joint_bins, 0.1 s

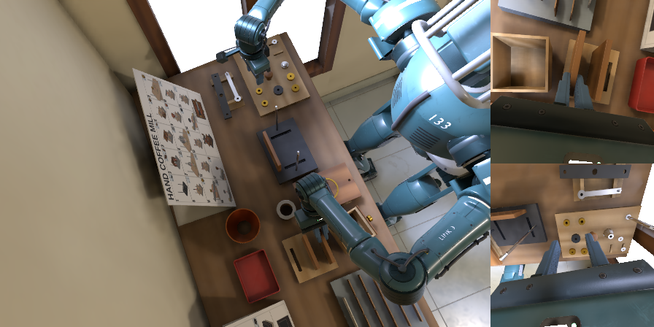R joints 79 70 -69 111 -90 101 -147, 410 -335 193, 0 0 -100, 14 -99 0, 44. L joints 96 21 -115 102 -94 96 -9, 414 162 79, 0 50 -87, 100 0 0, 9. Torso joints 383. Base. Camera 576 260 1241, -3 -31 -95, -93 37 -9

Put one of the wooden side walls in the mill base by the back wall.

128 128 128 128 128 128 128 103 131 129 130 130 130 130 128 0 128 128 128 128
